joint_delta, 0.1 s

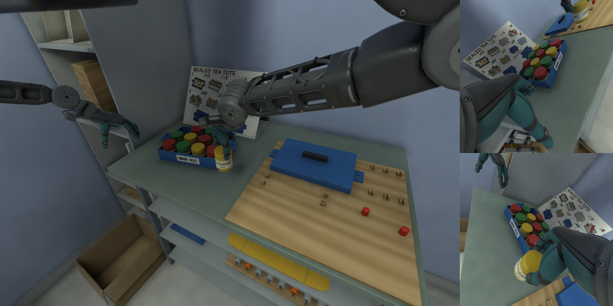R joints -10 62 -54 126 -5 -39 48, 260 -178 158, 0 0 -100, 83 55 0, 47, tips 15 15 125, 24 78 125, 7 77 125, -10 42 56. L joints -27 48 -20 111 45 -32 -23, 303 246 114, 0 0 -100, -71 71 0, 96, tips 15 12 123, 21 -106 124, 4 -106 125, -13 -107 122. Torso joints 611. Base. Camera -242 -350 532, 77 23 -59, 26 -97 -5

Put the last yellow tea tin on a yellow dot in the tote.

R571435475470562461433485t501515498i499492499m500493498r500499500 L500501500500502501499500 B500500500
